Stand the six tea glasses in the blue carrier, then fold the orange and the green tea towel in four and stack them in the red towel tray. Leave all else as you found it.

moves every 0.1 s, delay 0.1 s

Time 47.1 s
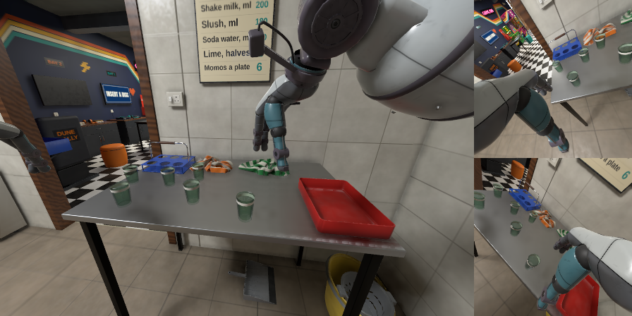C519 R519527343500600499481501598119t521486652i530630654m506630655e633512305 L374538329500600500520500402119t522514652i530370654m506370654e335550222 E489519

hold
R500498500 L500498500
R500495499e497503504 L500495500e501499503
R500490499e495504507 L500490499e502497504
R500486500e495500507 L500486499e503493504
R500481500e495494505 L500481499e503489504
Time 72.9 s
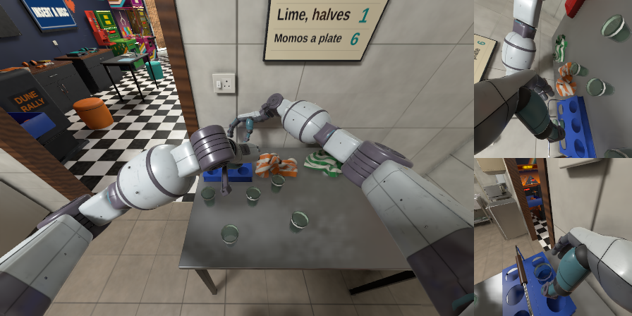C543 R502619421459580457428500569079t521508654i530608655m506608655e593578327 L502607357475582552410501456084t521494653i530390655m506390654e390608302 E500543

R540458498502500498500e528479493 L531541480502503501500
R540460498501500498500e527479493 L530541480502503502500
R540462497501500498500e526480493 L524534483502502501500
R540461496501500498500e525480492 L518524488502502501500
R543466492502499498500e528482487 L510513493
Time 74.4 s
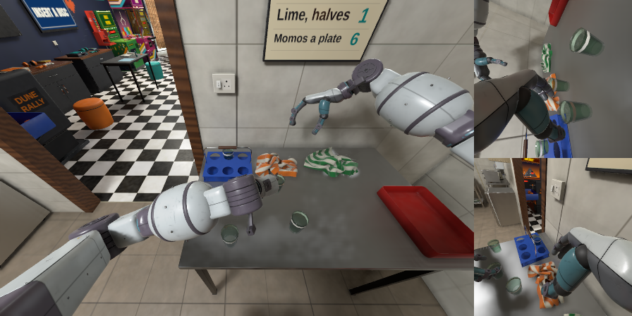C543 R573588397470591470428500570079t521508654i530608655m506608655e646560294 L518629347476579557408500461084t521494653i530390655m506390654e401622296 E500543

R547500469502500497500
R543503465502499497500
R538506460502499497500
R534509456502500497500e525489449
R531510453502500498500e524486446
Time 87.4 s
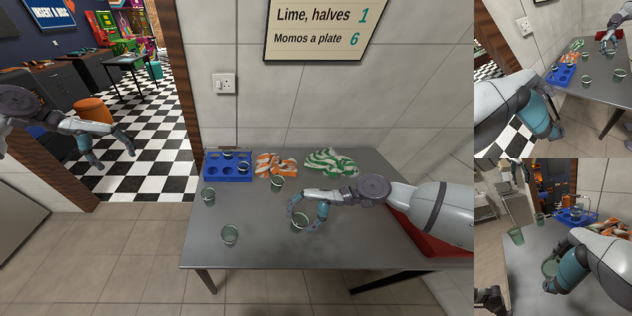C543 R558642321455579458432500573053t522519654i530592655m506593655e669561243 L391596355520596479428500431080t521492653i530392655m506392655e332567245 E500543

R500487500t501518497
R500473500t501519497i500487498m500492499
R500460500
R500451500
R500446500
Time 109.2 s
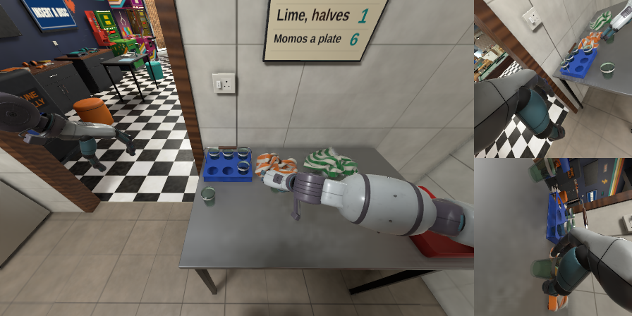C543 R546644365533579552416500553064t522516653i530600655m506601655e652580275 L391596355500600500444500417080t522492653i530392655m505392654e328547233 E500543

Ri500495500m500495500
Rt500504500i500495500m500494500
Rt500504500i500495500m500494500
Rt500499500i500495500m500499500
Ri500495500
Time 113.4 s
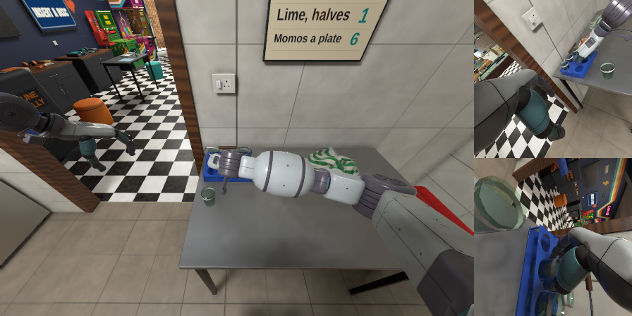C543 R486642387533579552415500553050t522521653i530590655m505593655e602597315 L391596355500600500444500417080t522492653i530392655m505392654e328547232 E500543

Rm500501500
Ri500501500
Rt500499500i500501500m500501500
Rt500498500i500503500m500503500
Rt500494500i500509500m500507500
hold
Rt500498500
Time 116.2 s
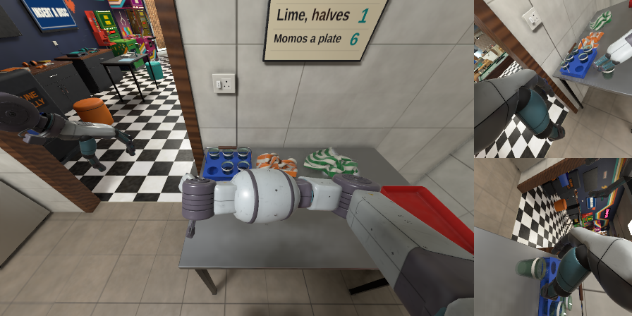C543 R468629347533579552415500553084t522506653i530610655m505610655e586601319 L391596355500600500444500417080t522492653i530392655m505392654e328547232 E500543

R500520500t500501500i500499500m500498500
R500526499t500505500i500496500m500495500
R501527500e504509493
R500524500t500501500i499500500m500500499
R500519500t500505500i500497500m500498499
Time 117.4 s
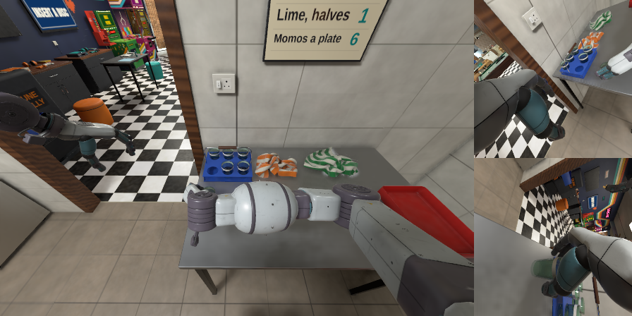C543 R468644346533579552415500553073t521511653i530605655m506604655e587607315 L391596355500600500444500417080t522492653i530392655m505392654e328547232 E500543

Rt500504500i500496500m500495500
Rt500504500i500495500m500495500
Ri500495500m500495500
Rt500504500i500495500m500495500
Rt500504500i500495500m500494500
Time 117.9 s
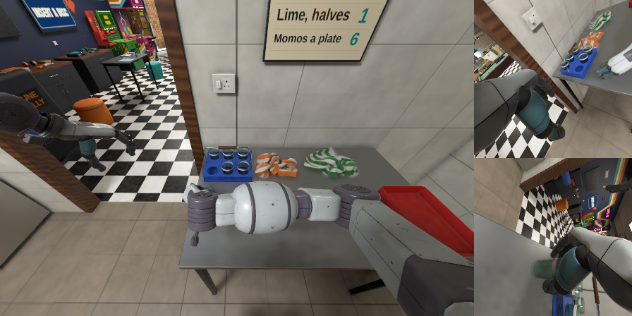C543 R468644346533579552415500553059t522517654i530598655m506596655e587607315 L391596355500600500444500417080t522492653i530392655m505392654e328547232 E500543

Rt500504500i500495500m500494500
Rt500499500i500494500m500499500
Ri500494500
Ri500494500
Ri500494500
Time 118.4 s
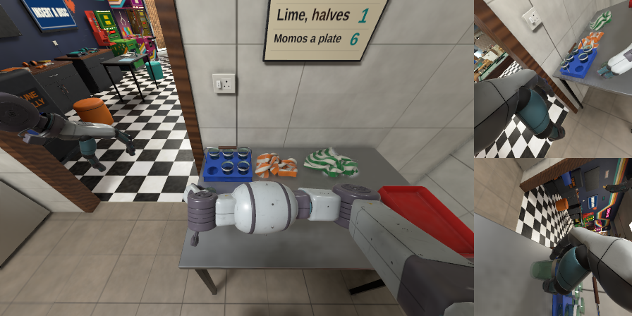C543 R468644346533579552415500553053t522517654i530589655m506593655e587607315 L391596355500600500444500417080t522492653i530392655m505392654e328547232 E500543

Rt500508499i500496499m500497499
Rt501517498i500493498m500494499
Rt501523496i500490497m500493498
R500498500t501520497
R500489501t501521497i500487497m501492498
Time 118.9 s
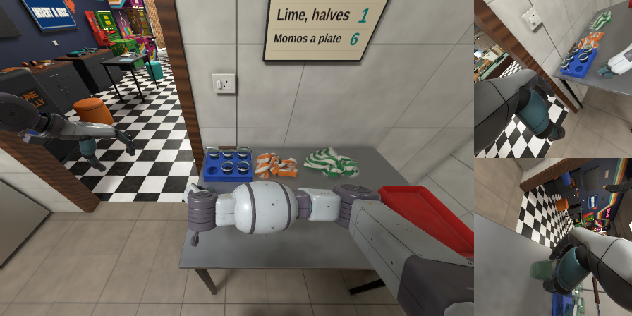C543 R468644346533579552415500553049t522520653i530588655m505591654e587607315 L391596355500600500444500417080t522492653i530392655m505392654e328547232 E500543

R500479506
R499475519i499487497e500483511
R499478532e500480512
R499481543e501480512
R499485547e500483510
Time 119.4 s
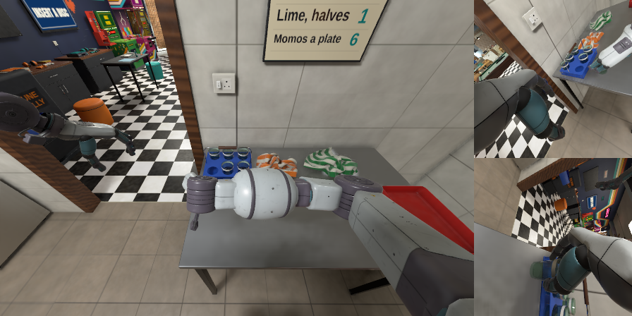C543 R468634356533579552415500553049t521520653i530587654m506591654e587602319 L391596355500600500444500417080t522492653i530392655m505392654e328547233 E500543

R499486548e499483510
R499485548e498483510
R499487546e497485509
R499491542e497488507
R499502528
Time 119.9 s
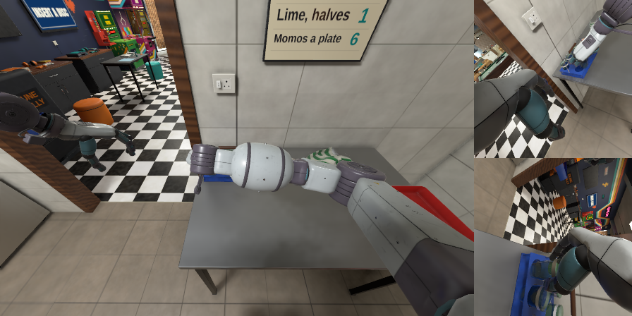C543 R468627380533579551416501554049t521520653i530587654m506591654e586593324 L391596355500600500444500417080t522492653i530392655m505392654e328547232 E500543

R499510515
R500511504
hold
hold
hold
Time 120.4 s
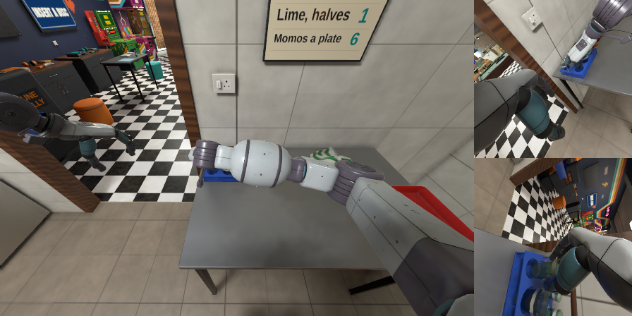C543 R467630386533579552415500553049t521520653i530587654m506591654e585593324 L391596355500600500444500417080t522492653i530392655m505392654e328547232 E500543

R497507502
R494514503t503521496m500492498
R495521502
R498522501
R500522500
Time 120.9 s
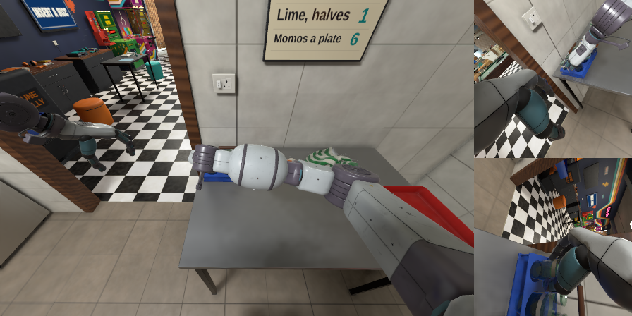C543 R466637387533579552416500554049t522520653i530587654m506591654e583595323 L391596355500600500444500417080t522492653i530392655m505392654e328547232 E500543

R501519500t501516498i500490498m500494499e501506496
R501512499t500505500i500497500m500498500
Rt500499500i500501500m500501500
hold
Ri500501500m500501500
Rt500499500i500501500m500501500
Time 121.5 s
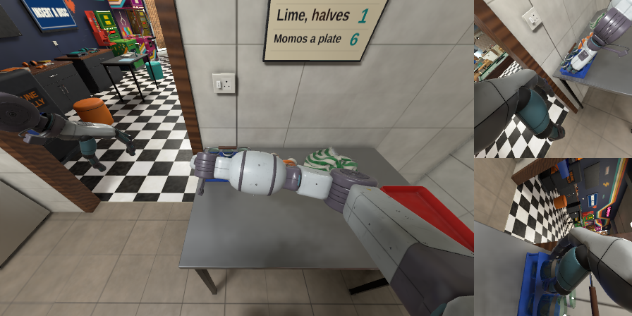C543 R466643387533579552415500553053t522518653i530589655m506593655e583598322 L391596355500600500444500417080t522492653i530392655m505392654e328547233 E500543

R500500500t500498500i500503500m500503500
Rt500494500i500509500m500507500
Ri500511500m500508500
Rt499498500i500508500
Rt499501500
hold
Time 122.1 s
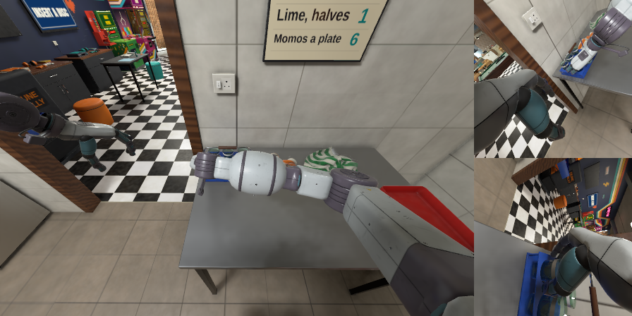C543 R466643387533579552415500553067t522514653i530601655m506601655e583598322 L391596355500600500444500417080t522492653i530392655m505392654e328547233 E500543

R499498499
R496490494t500501500
R493479489t500503500i500498500m500498500
R492468485499501501500t500506500i500495500m500495500
R493463484497503503500m500495500e496488508
R500463490493506506500t500501500i500499500m500499500
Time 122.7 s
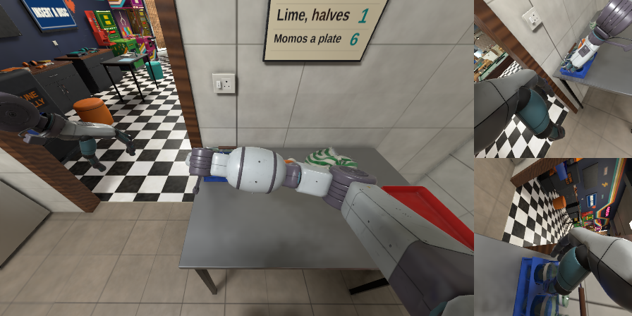C543 R463633382532580551416500554060t522518653i530597655m506598655e582597323 L391596355500600500444500417080t522492653i530392655m505392654e328547233 E500543

R508465497490508509500t500505499i500496499m500498499
R513468502488509511500t499500500i500499500m500498500
R515470503488510511500t500502500i500498500m500498500
R515470503488510511500t500499500i500501500
R514470503488510511500e509494500
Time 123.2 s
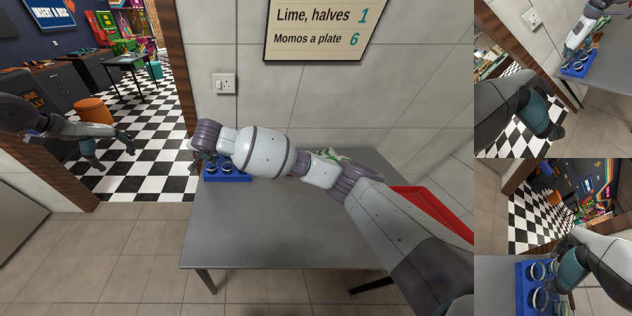C543 R468616380523592531425497566054t521521653i530595655m506595655e584593324 L391596355500600500443500417080t522492653i530392655m505392654e328547232 E500543

R514471503488510511500e509494500
R515471503488510511500e509495499
R515473503489510511500
R514473503489509510500
R511479502491507508500
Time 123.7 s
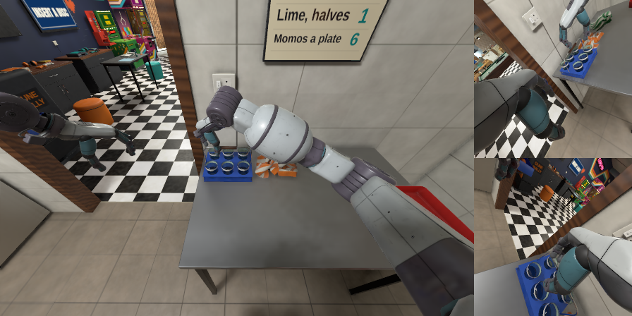C543 R475600380505600506440499580055t521520653i530595654m506595655e590590323 L391596355500600500444500417080t522492653i530392655m505392654e328547233 E500543

R507485501494505506500
R503493500497503503500
hold
hold
hold
hold
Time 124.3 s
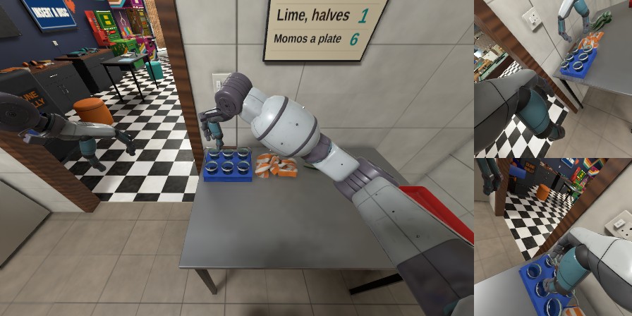C543 R477596380500600500444500583055t521520653i530595654m506595655e591590323 L391596355500600500444500417080t522492653i530392655m505392654e328547233 E500543

B500497500
B500494500
B500490500
B500487500
B499484500
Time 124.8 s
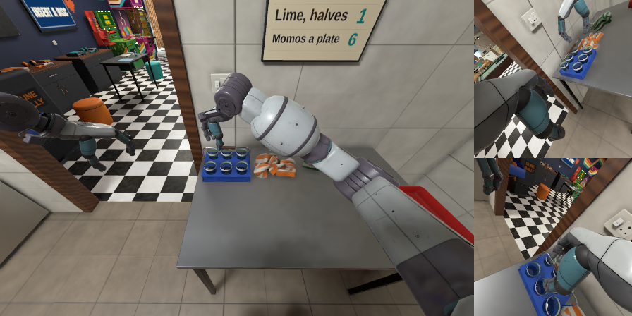C543 R477596380500600500444500583055t521520653i530595654m506595655e590590323 L391596355500600500443500417080t522492653i530392655m505392654e328547233 E500543

B499481500
R501500500 B500478500
B500475501
B500473501
B499470500
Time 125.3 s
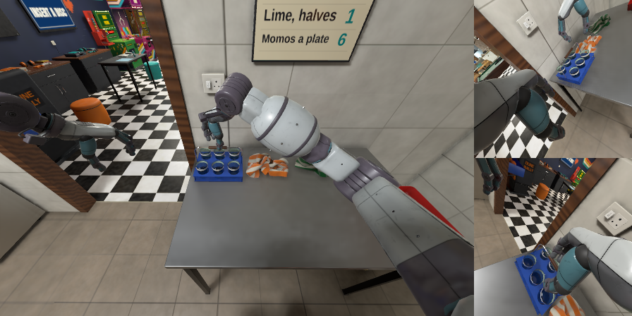C543 R477596380500600500444500583055t521520653i530595654m506595655e591590323 L391596355500600500444500417080t522492653i530392655m505392654e328547232 E500543

B499468500
B499466500
B500465500
B500463500
B499461501
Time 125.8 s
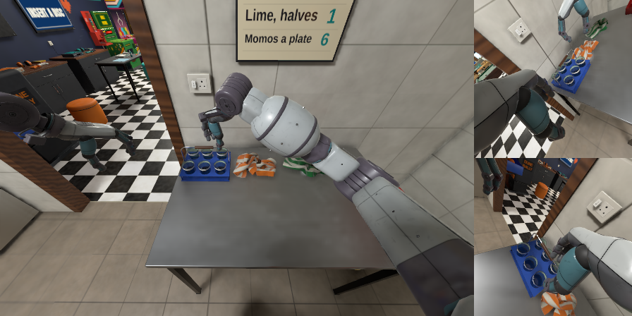C543 R477596381500600500444500583055t521520653i530595654m506595655e589590323 L391596355500600500444500417080t522492653i530392655m505392654e326547233 E500543

B499460501
B499460500
B499459500
B499459500
B499459500
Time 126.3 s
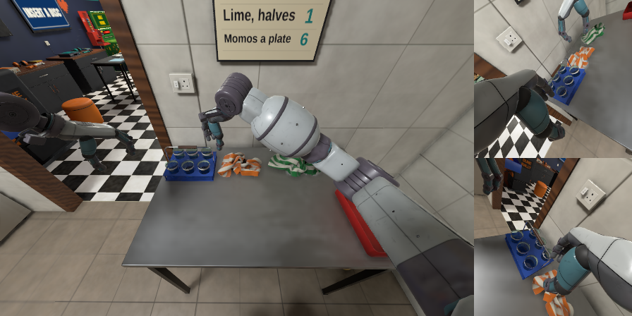C543 R477596381500600500444500583055t521520653i530595654m506595655e589590323 L391596355500600500444500417080t522492653i530392655m505392654e326547233 E500543

B500459500
B500459501
B499460501
B499461500
B499463500
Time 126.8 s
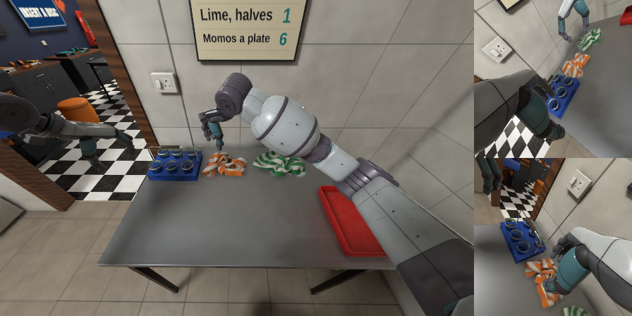C543 R477596380500600500444500583055t521520653i530595654m506595655e588590323 L391596355500600500443500417080t522492653i530392655m505392654e326547232 E500543

B499464500
B499466500
B500468500
B500471501
B500473501
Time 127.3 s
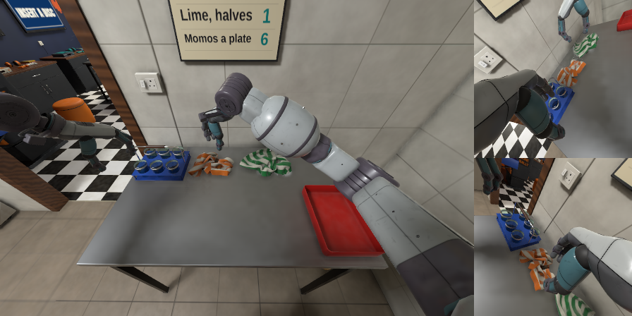C543 R477596381500600500444500583055t521520653i530595654m506595655e589590323 L391596355500600500444500417080t522492653i530392655m505392654e326547233 E500543

B499475500
B499478500
B500481500
B500484500
B500487500
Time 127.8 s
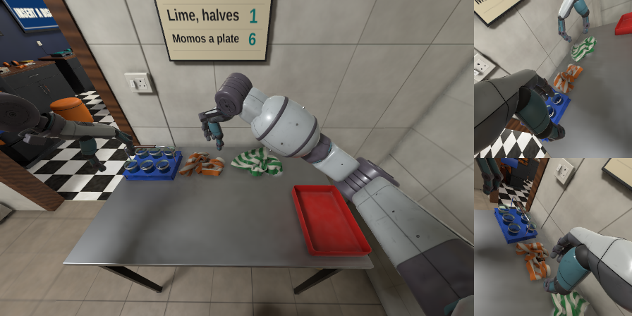C543 R477596381500600500444500583055t521520653i530595654m506595655e589590323 L391596355500600500444500417080t522492653i530392655m505392654e327547233 E500543

B500491500
B500494500
hold
hold
hold
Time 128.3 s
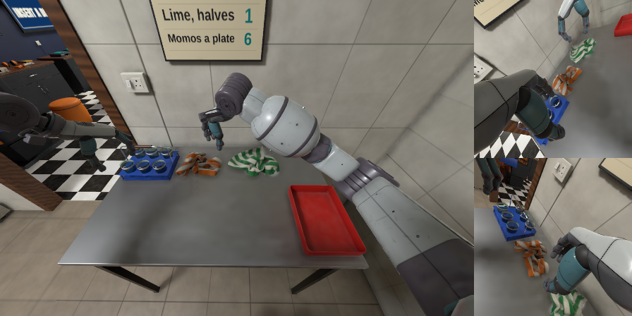C543 R477596381500600500444500583055t521520653i530595654m506595655e590590323 L391596355500600500444500417080t522492653i530392655m505392654e328547233 E500543

hold
R500500500
hold
hold
hold
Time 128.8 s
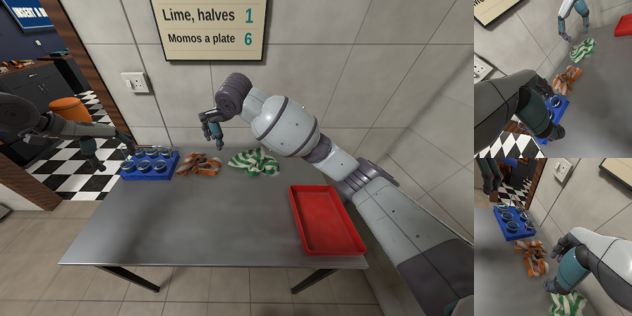C543 R477596380500600500444500583055t521520653i530595654m506595655e591590323 L391596355500600500444500417080t522492653i530392655m505392654e328547232 E500543

hold
L506495506500504500500t500497500i500502500m500503500
L513490512500509500500t500493500i500506500m500506500
L520487519500514500500t500490500i500509500m500509500
L523486523500517500500t500489500i500510500m500511500
L525488524500519500500t500490500i500511500m500511500
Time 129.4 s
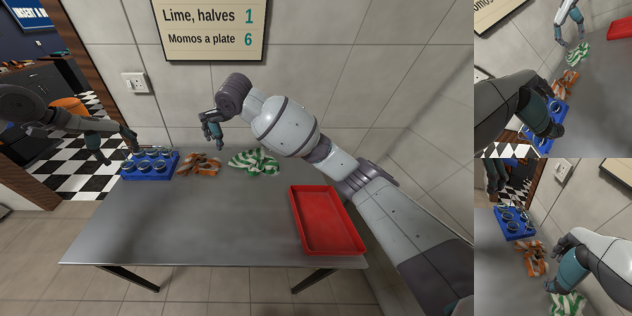C543 R477596381500600500444500583055t521520653i530595654m506595655e591590324 L396593359500600500435500424068t522486653i530398655m505398654e330557241 E500543

L526490524500519501500t500491500i500511500m500511500
L527494524500519501500t500491500i500506500m500505500
L527497524500519501500t500498500i500505500m500505500
L526500524500519500500t500497500i500503500
L525502524499519500500t500499500m500501500
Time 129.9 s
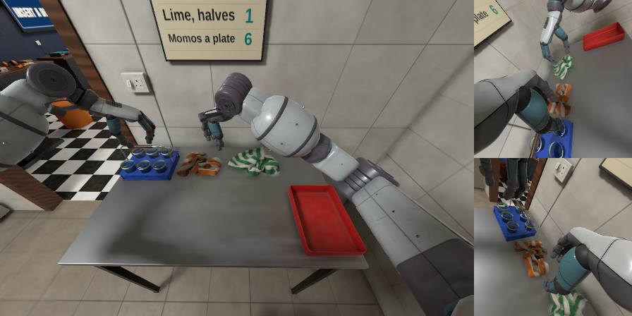C543 R477596380500600500444500583055t521520653i530595654m506595655e591590323 L409588371500600500413500451042t522473654i530411655m505411654e341574267 E500543

L525508524500519500500t500492499i500506499m500502500
L525518523500518501500t500498500i500501500m500501500
L520534518500514501500
L514546513500510500500
L510554509500508500500e512519504
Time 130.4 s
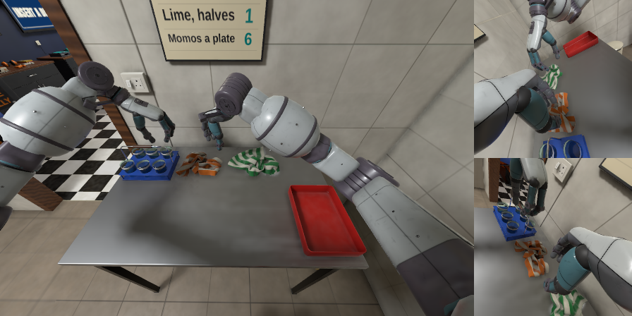C543 R477596380500600500444500583055t521520653i530595654m506595655e590590323 L421596383500600500402500481035t522469653i530415655m505414654e356582287 E500543

L509554508501507500500e511518503
L509554509501507500500e513518504
L510554509500507501500
L510552509500507501500
L509550508501507500500
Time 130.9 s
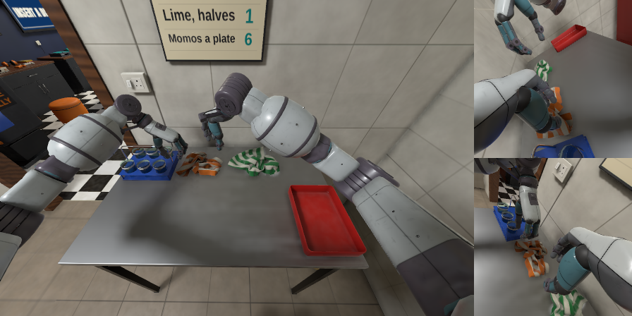C543 R477596381500600500444500583055t521520653i530595654m506595655e591590323 L426624388500600499400500495036t522470653i530414655m505414654e363592290 E500543

L507540506501505500500
L505528504501504500500
L502514502
hold
hold
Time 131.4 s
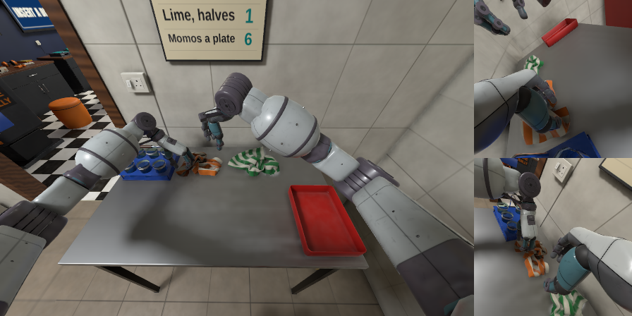C543 R477596381500600500444500583055t521520653i530595654m506595655e591590323 L430642391501600500400501504036t522470653i530414655m505414654e370599292 E500543

hold
hold
L500509501
L499518501
L499524500
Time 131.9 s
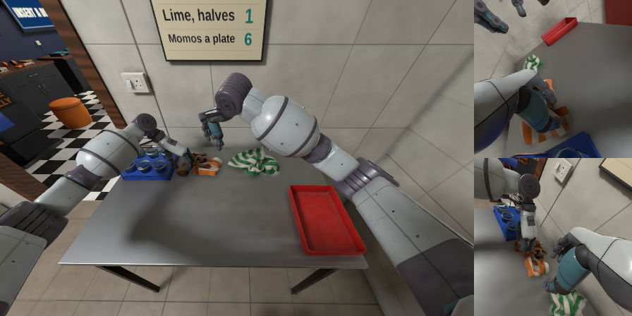C543 R477596381500600500444500583055t521520653i530595654m506595655e591590323 L429645391500600500400500504036t522470653i530414655m505414654e370599292 E500543

L498523501
L499522500
L500519500
L500511500
hold
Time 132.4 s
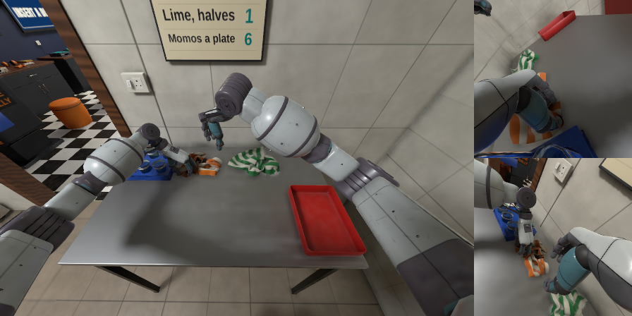C543 R477596381500600500444500583055t521520653i530595654m506595655e591590323 L429655391500600500400500504036t522470653i530414655m505414654e372603291 E500543

Lt499500500
hold
L500504500t499498500i500502500m500502500
Lt499495500i500506500m500505500
hold
Lt500494500i500506500m500505500
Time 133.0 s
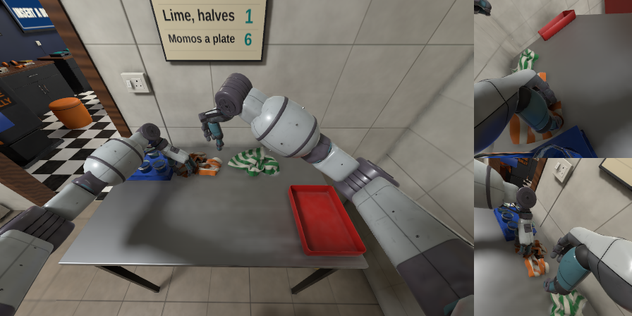C543 R477597381500600500444500583055t521520653i530595654m506595655e591590324 L429655392500600500400500503034t522470654i530415655m505416654e372603291 E500543

Lt500494500i500507500m500505500
Lt500494500i500506500m500505500
Lt500493499i500507499m500505500
Lt500493499i500508499m500505500
Lt500493499i500507499m500505500
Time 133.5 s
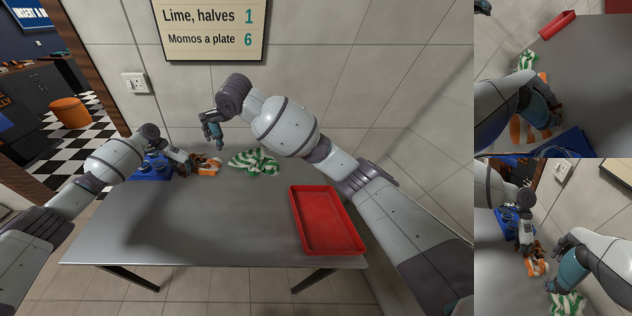C543 R477596381500600500444500583055t521520653i530595654m506595655e591590324 L429655392500600500400500503021t521465654i530424655m505423655e372603291 E500543

Li500505500m500505500
Lt500493500i500505500m500506500
Lt501493500i500505500m500506500
Lt501492500i500505500m500506500
Lt501490499i500506500m500506500
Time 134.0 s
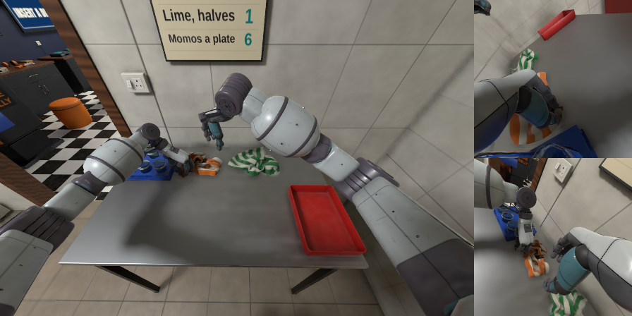C543 R477596381500600500444500583055t521520653i530595654m506595655e591590324 L429655392500600501400500503009t521461654i530433655m505431655e372603291 E500543

Lt500489498i500505499m500506499
Lt500488498
Lt501489497i499504499
Lt502476492i499512495m501506496
Lt504465486i498521491m502511494
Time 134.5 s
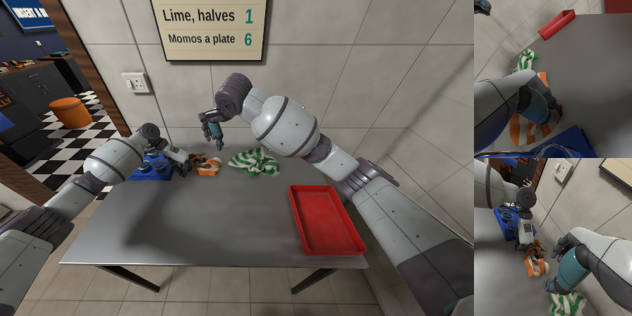C543 R477596381500600500444500583055t521520653i530595654m506595655e591590324 L429655392500600501400500503000t521457655i530437655m505437655e372603291 E500543

Lt505461484i499523490m502512494
hold
hold
Li499521490
hold
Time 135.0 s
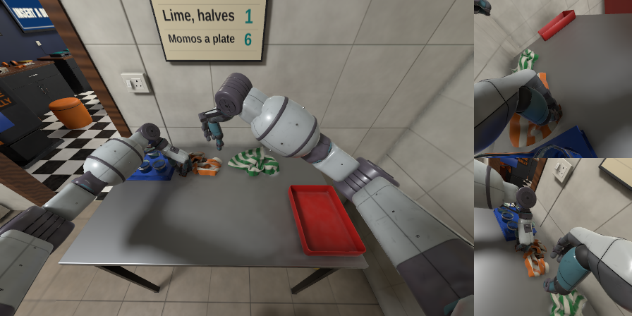C543 R477596381500600500444500583055t521520653i530595654m506595655e591590324 L429655392500600500400500504000t520457654i529439654m508439654e372603291 E500543

hold
L502495495e494496498
L504485490m499511494
L506478483500502500500
L508478477500505500500t506462484
L509487470499509500500
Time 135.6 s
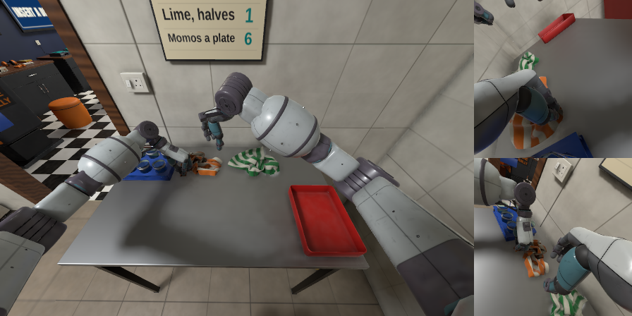C543 R477596380500600500444500583055t521520653i530595654m506595655e591590323 L430649387500600501400500505000t519455654i530438655m505439654e368601289 E500543

L510496467499512499500i498523489
L512501466499514499500
L512501466499514500500
L512500465499514500500
L512500465499514500500
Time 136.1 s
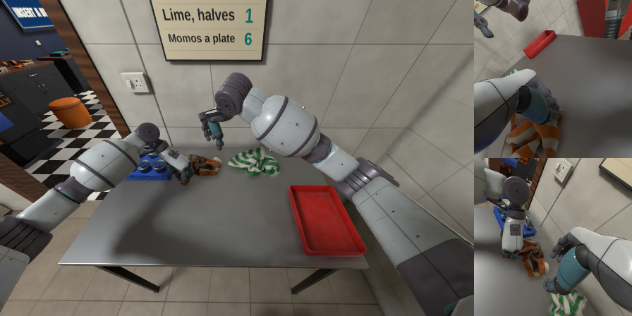C543 R477596380500600500444500583055t521520653i530595654m506595655e591590323 L436646371500600501403500525000t519454654i530438655m505439654e364601283 E500543

L511500465499515500500
L511501465499515500500e495499493
L512501465499514500500e495499493
L512501466499514500500e496500494
L512501465499514500500
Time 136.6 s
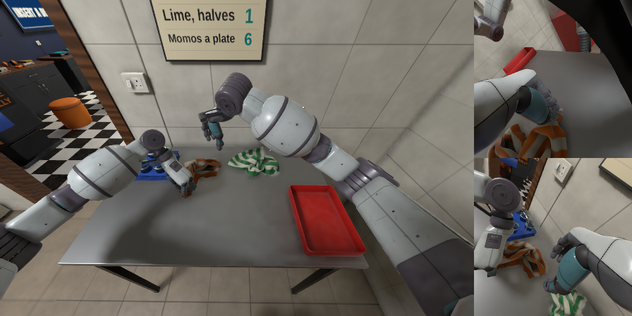C543 R477596381500600500444500583055t521520653i530595654m506595655e591590323 L442646353500600501412499548000t519454654i530438655m505440654e361601278 E500543

L511501465499514500500
L511500465499514500500
L512500466499514499500
L512500466498514500500
L512501465499514500500
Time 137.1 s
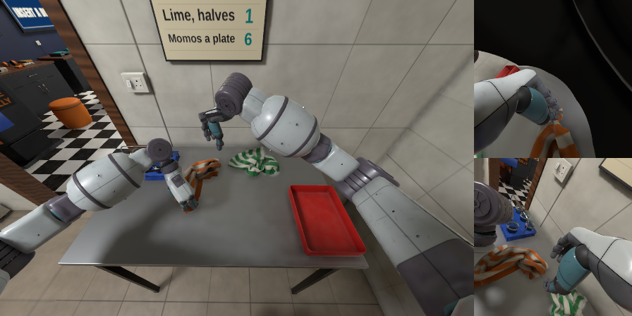C543 R477596381500600500444500583055t521520653i530595654m506595655e591590323 L448646335500600501427499569000t519454654i530438655m505440654e359602275 E500543

L512501466499514500500
L511500467499514500500
L510500471499512500500
L508500478499509500500
L504500488499505500500
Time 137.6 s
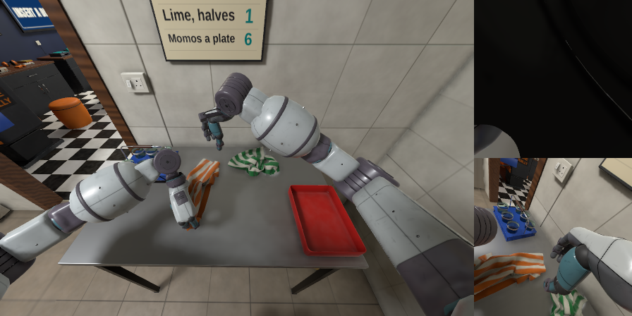C543 R477596381500600500444500583055t521520653i530595654m506595655e591590323 L454646318500600501446499584000t519454654i530438655m505440654e359604274 E500543

L501500496
hold
hold
hold
hold
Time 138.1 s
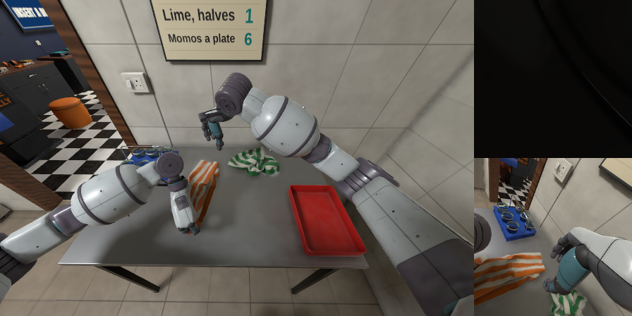C543 R477596381500600500444500583055t521520653i530595654m506595655e591590323 L455646315500600500450500587000t519454654i530438655m505440654e360605274 E500543

R496507504500505500500t500503500i500497500m500496500
R491516509500510500500t500505500i500496500m500495500
R485525514500514500500i500496500m500495500
R482528518500517500500t500504500i500496500m500496500
R480531518500519500500t500503500i500496500
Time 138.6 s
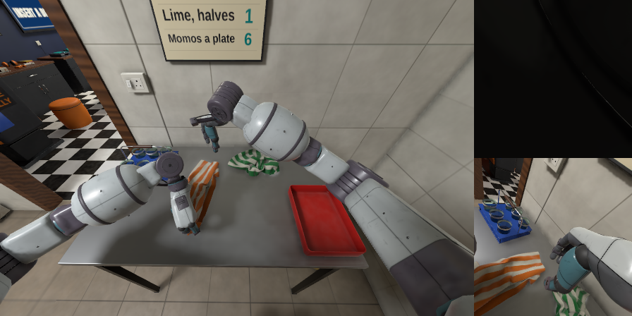C543 R473604385500600500457500590046t521525653i530591654m506590655e586593324 L455646315500600500450500586000t519454654i530438655m505440654e360605274 E500543

R480532518501520500500t500499500i500501500m500499500
R480532519501520500500t500504500i500498500m500498500
R481532519501520500500t500500501i500500501m500499500e467509502
R481532519501520500500t500501500i500499500e466508501
R481532519501520500500t500508498i500495499m500498499e464508500
